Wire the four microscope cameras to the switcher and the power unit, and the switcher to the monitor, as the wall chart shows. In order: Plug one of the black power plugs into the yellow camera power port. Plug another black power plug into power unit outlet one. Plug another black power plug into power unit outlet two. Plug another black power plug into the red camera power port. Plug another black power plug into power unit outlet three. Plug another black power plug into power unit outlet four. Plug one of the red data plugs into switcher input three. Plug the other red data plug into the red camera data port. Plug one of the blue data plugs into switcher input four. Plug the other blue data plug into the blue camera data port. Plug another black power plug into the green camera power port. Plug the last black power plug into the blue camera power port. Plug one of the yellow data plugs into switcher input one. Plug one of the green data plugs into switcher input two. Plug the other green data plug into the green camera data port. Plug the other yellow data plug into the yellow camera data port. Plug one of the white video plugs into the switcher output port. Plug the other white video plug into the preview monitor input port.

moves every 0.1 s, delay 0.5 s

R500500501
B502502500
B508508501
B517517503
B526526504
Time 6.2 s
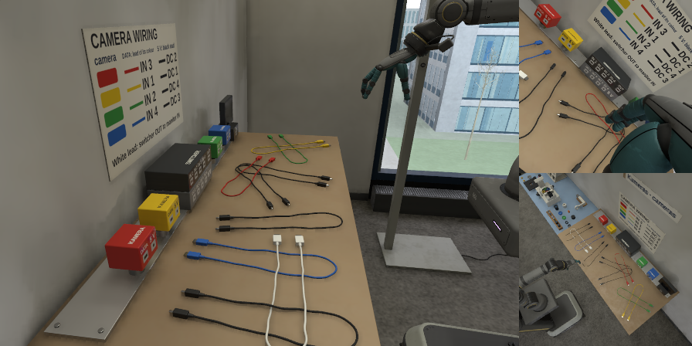C524 R578545469501600501402501520081t513490603i518589604m503589605e682501454

B533533505
B539540506
B544545507
B548548507
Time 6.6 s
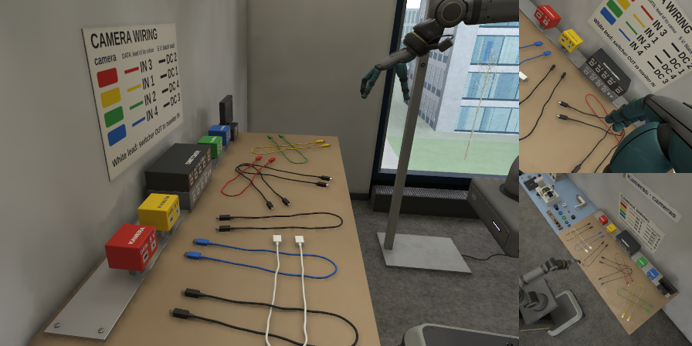C524 R575545467501600501402501520081t513490603i518589604m503589605e679501451

B550550508
B550550508
R499500500 B548549508
B545546507
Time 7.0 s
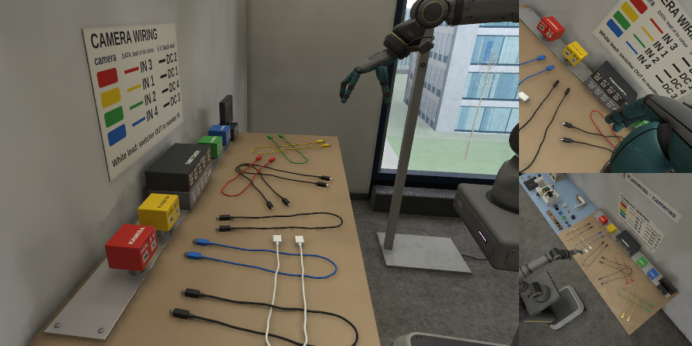C524 R556545453501600501402501518081t513490603i518589604m503589605e661501439

B540541506
B534535505
B527527504
B519519503
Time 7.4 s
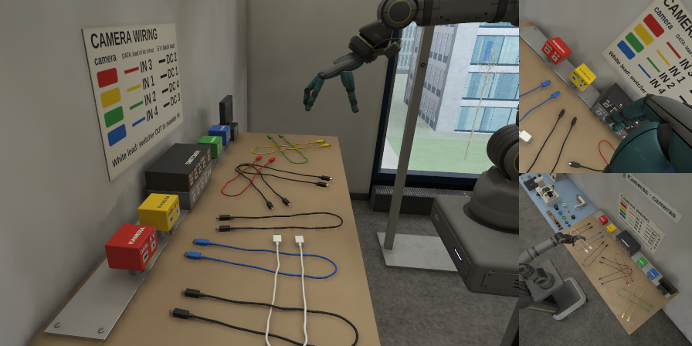C524 R535545436501600501401501516081t513490603i518589604m503589605e643501426

R501499502 B510510501
hold
hold
hold
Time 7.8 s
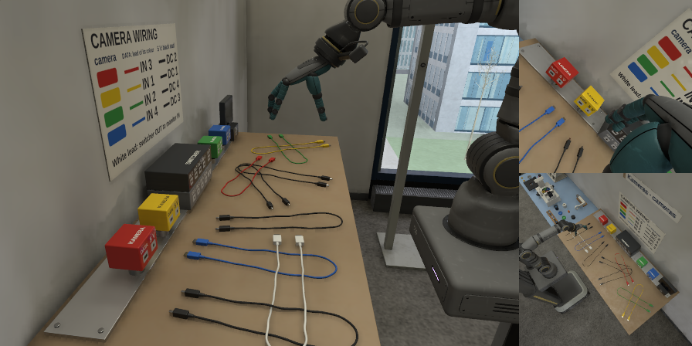C524 R516545419501600501401501515081t513490603i518589604m503589605e621501410

hold
hold
hold
hold
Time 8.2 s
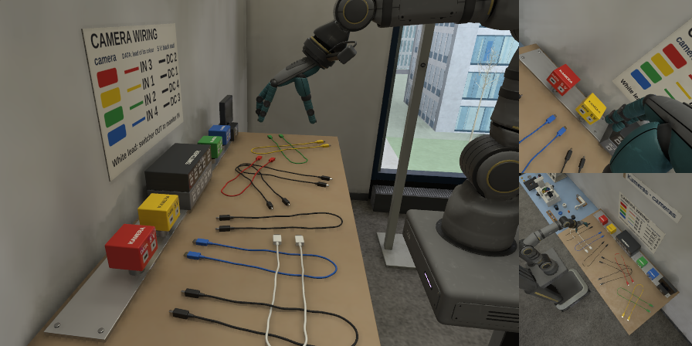C524 R513545417501600501401501514081t513490603i518589604m503589605e618501408

Ri499500500m500493500
Ri497500500m500475495
Ri496500500m501455478
Ri496500500m502456461
Rm501473463
Rm500492481
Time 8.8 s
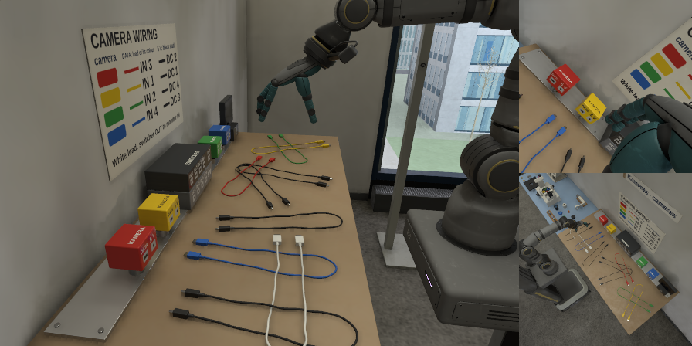C524 R513545417501600501401501514081t513490603i518589604m503588605e619501408

Rm501498492
hold
R499499501
R499494501m500500499e500494500
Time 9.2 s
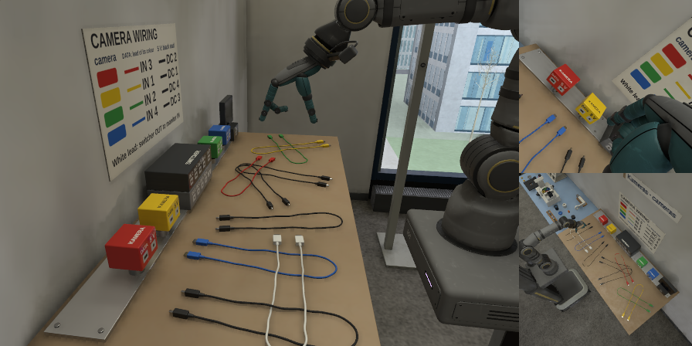C524 R513545417501600501401501514062t513490603i514588604m504540577e619501408

R500486501e500486500
R500476501e500478500
R500469500e500473500
R499465500e500471500
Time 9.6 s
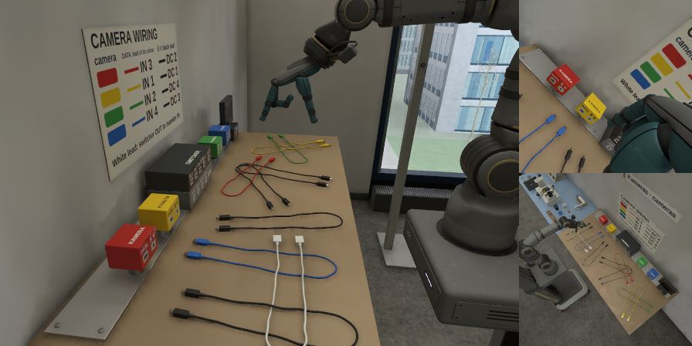C524 R513545417501600501401501514060t513489603i513588604m505536563e619501408

R499467500e500470500
R499474501e500470500
Re500478500
hold
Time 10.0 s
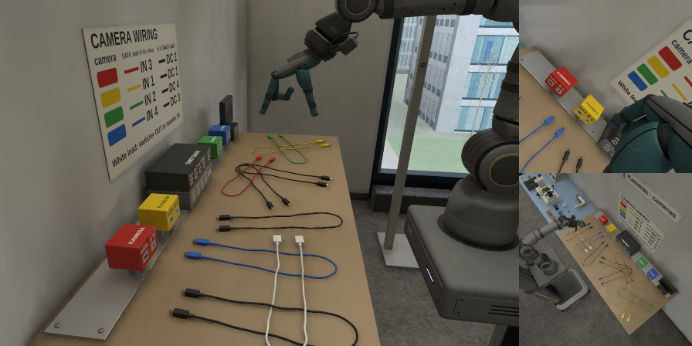C524 R513539417501600501401501514060t513489603i513588604m505536563e619496408

hold
hold
hold
B502500500
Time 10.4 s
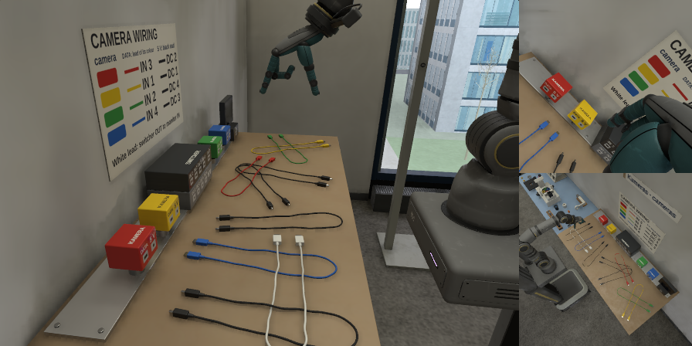C524 R513530417501600501401501514060t513489603i513588604m505536563e618487408

B510496500
B524490499
B538484499
B547480499
B549479499
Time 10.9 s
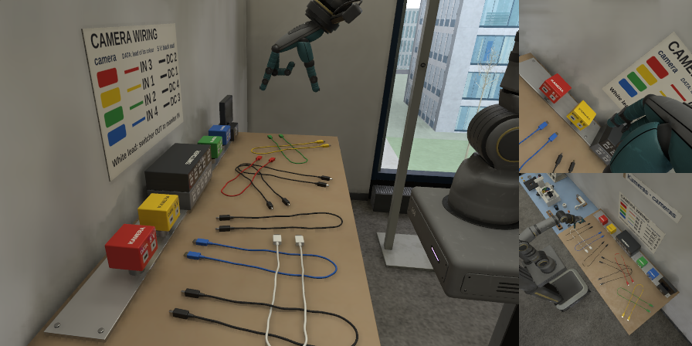C524 R513530417501600501401501514060t513489603i513588604m505536563e618486408

B545481499
B533487500
B517493500
hold
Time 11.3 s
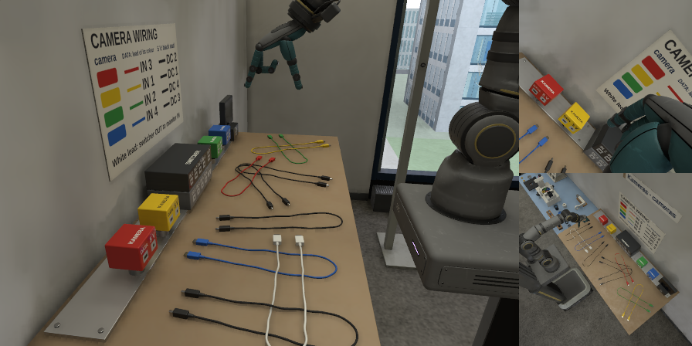C524 R503530423501600501401501515060t513489603i513588604m505536563e610486412

hold
hold
hold
hold
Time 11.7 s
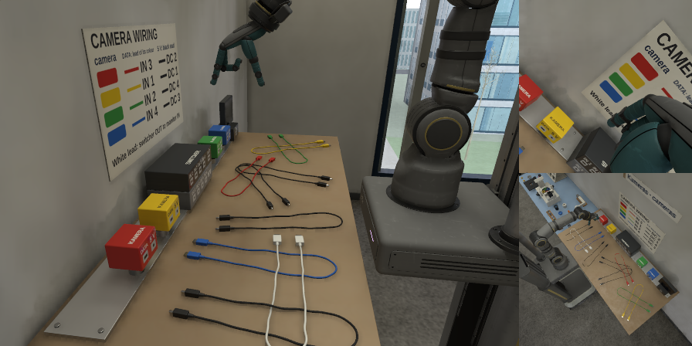C524 R487531433502600501401502515060t513489603i513588604m505536563e593486423

hold
R500505501499503501500t500501501i500498501
R499512502498506502500t500507501i500493501
R498522503497511504500t500511501i500488501
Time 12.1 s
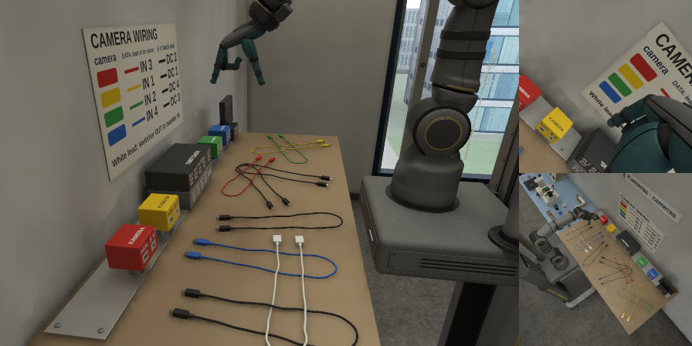C524 R488530433501600501401501515060t513489603i513588604m505536563e593486423

R498529503495516505500t500512501i500488500
R497535504494519506500i500489500
R498539504494521506500t500507499i500489500
R498541505494521507500t500504498i500488500
R498542504494521507500t500508499i500494500
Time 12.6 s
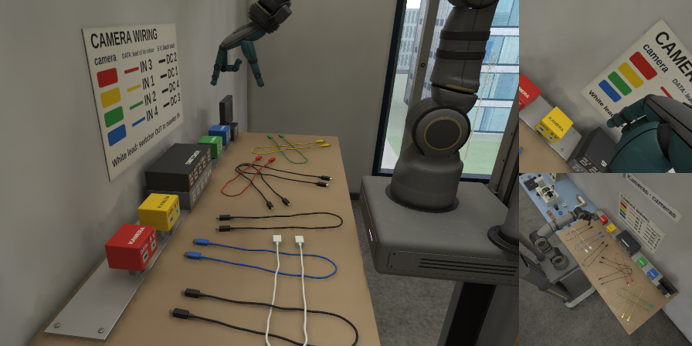C524 R488532433500600500402500518055t513492604i513582606m505536563e594486422

R498541503493521507500t500510500i500495500
R498541503493522507500t500511500
R498541503493522507500i501488498m500500499
R498542504494522507500t499500500i500499500m500501500
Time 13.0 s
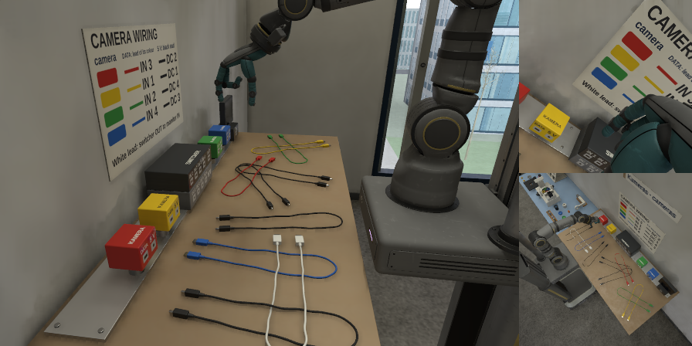C524 R487542434494600495407496537035t513505605i513568606m505536563e594486421

R499541504494522507500t500502500m500501500
R499541504493522507500m500500501
R498541503493522507500
R498540503493522508500
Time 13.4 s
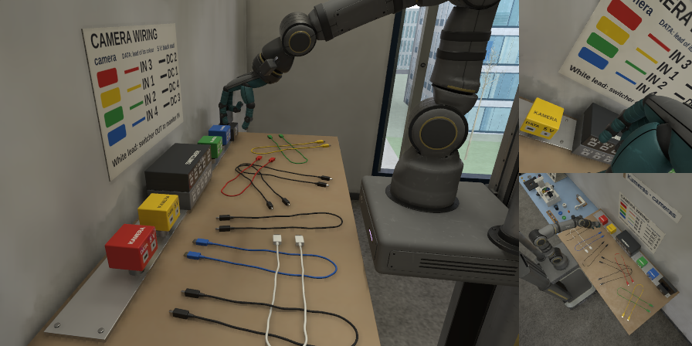C524 R486555435485598491418493557021t513515605i513561606m505536563e591486420

R497537502494520507500
R497533502495517507500m500500499
R497525501496514506500
R498519502497510504500
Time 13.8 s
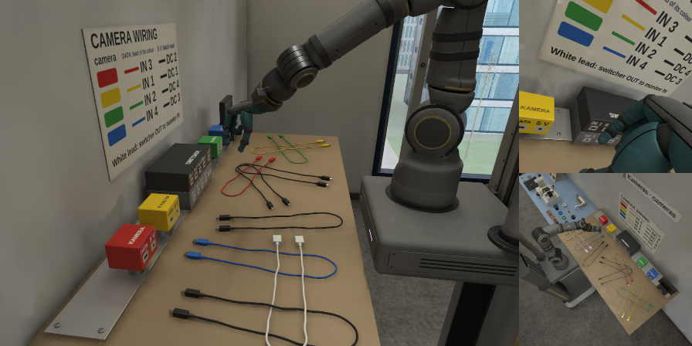C524 R486568436476597489434492575019t513517605i513560606m505537563e584486422

R499511501498506503500
hold
hold
R500501501500501500500
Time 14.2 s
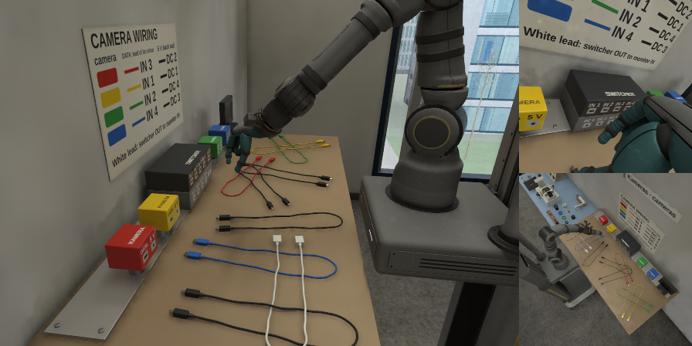C524 R485578437468594489450493586018t513518604i513561606m505537563e577487427

hold
hold
hold
hold
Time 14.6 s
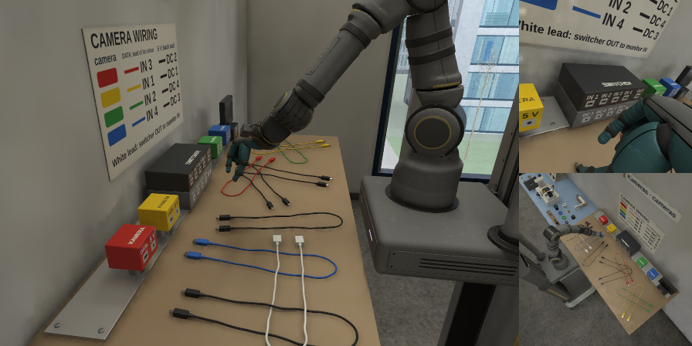C524 R485583437464593489458494590018t513518604i513561606m505537562e572488429

hold
hold
R499499502
hold
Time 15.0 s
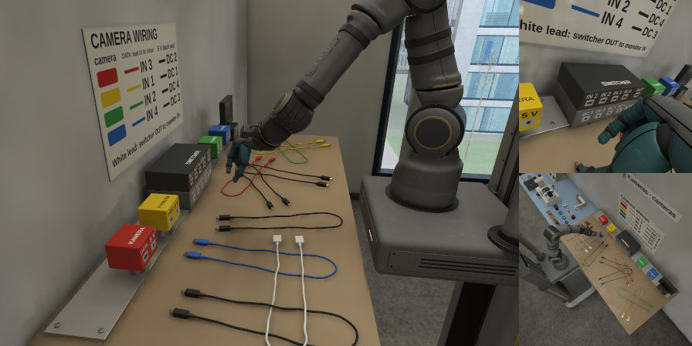C524 R485583438464593490458494591018t513518604i513561606m505537562e572489429

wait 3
R499507501499502501500
R498515501498505502500
R496528502497510503500
R494537502496514504500
R494542503496514503500e455528535
R495541502496513503500e456546568
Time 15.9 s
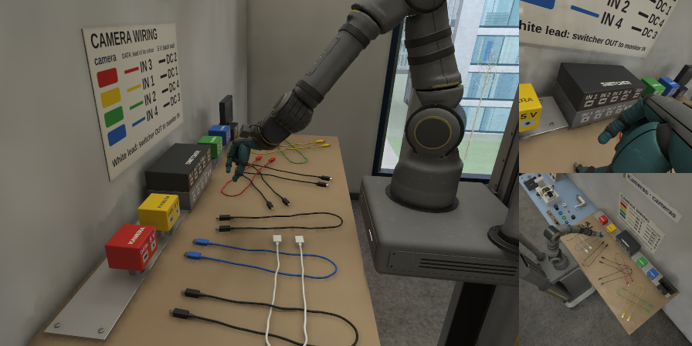C524 R485583438464593490459494591018t513518604i513561606m505537562e571489429

R495535502496512504500e463562588
R493530502495513506500e470579593
R491528503495514507500e478588580
R492526503495513506500e484582559
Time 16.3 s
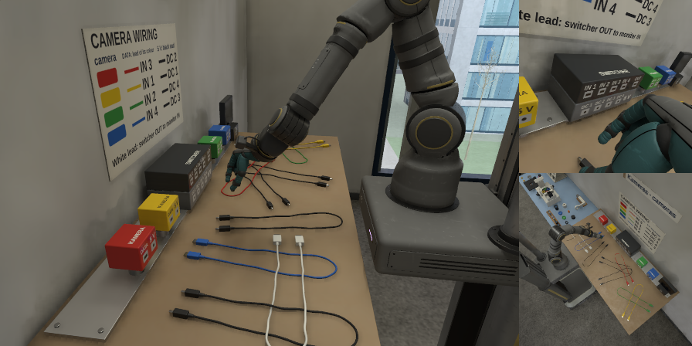C524 R484593439460591491470496595018t513518604i513561606m505537562e561493434

R494523503496510504500e490567538
R497516502498506503500e494544521
hold
hold
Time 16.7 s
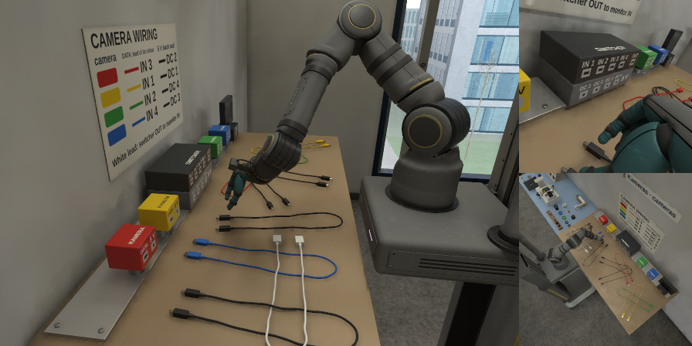C524 R482604439455589493482499598018t513518604i513561606m505537562e550514460

hold
hold
hold
hold
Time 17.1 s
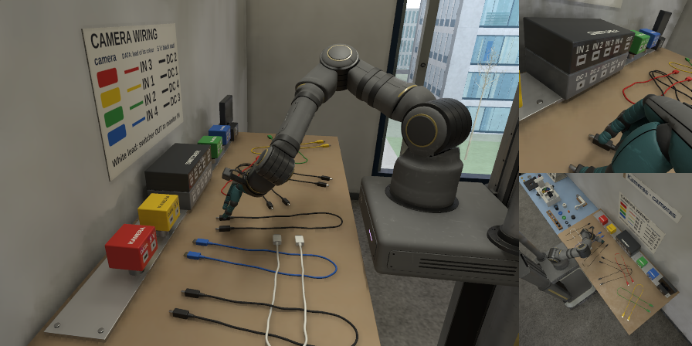C524 R481609440452587494491502600018t513518604i513561606m505537562e548531470

R500500500
hold
R500500499
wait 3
R502493500
R503485500
R506473500500501500500
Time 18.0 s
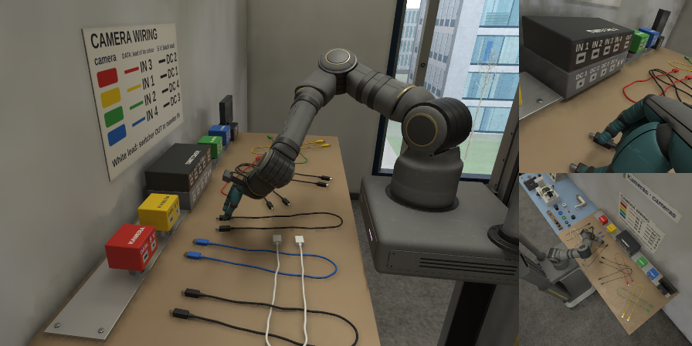C524 R481610440451587494491501600018t513518604i513561606m505537562e547531470

R508463500
R511457500e520477504
R512454500e523476504
R511455499e522479504
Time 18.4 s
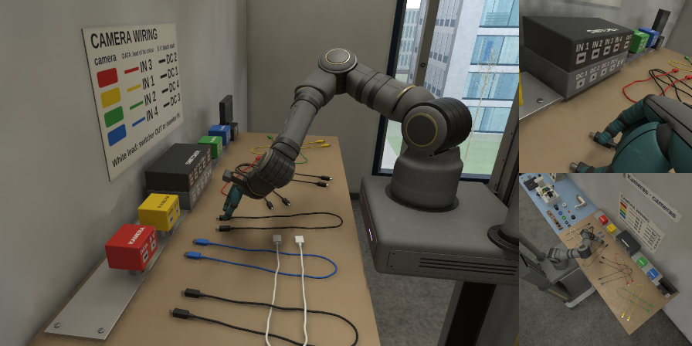C524 R481609440451587494491502600018t513518604i513561606m505537562e547531470

R509459498
R507468498
R505477499
R503486499
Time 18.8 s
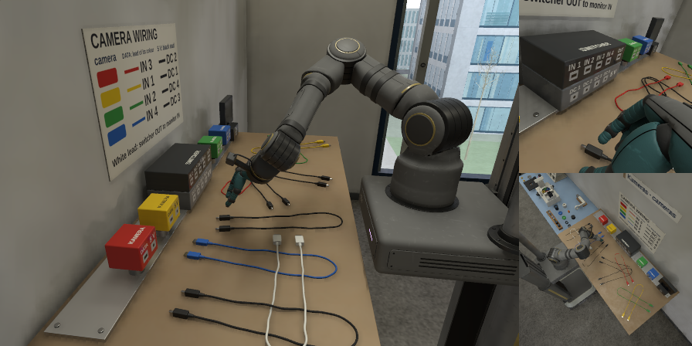C524 R484597439451587495492502600018t513518604i513561606m505537562e553524471

hold
hold
hold
hold
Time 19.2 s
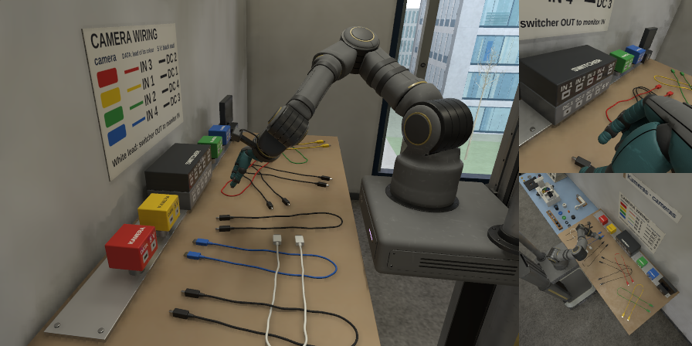C524 R486586439451587495492502600018t513518604i513561606m505537562e559518472

hold
R500501500500500499500
R502503500500500497500
R505507499501500493500e498495494
R509510497501499489500e496490489
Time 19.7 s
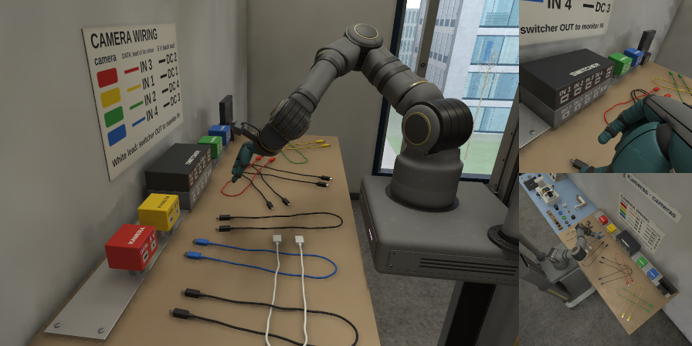C524 R487584439451587495492501600018t513518604i513561606m505537562e559518471

R513513495501499485500e495485484
R518515494501500482500e494481480
R522515493501501479500e493478475
R525514492500502477500e494475470
R527510489499504475500e496473465
R529506486496505475500e499471460
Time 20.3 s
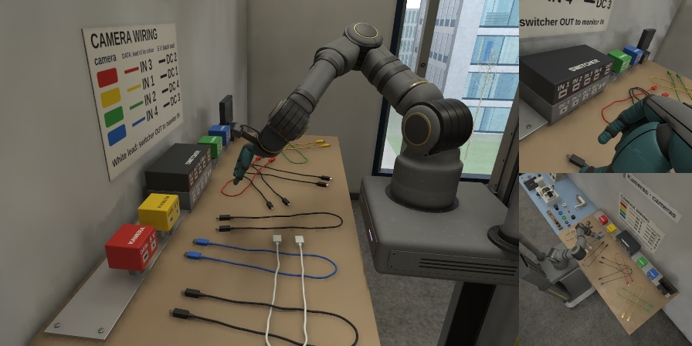C524 R489586438458590495492501600018t513518604i513561606m505537562e558515469

R529501480493506476500e502470457
R528499472488505477500e506470456
R525500460480502479500e509473458
R521504447469497481500e511478463
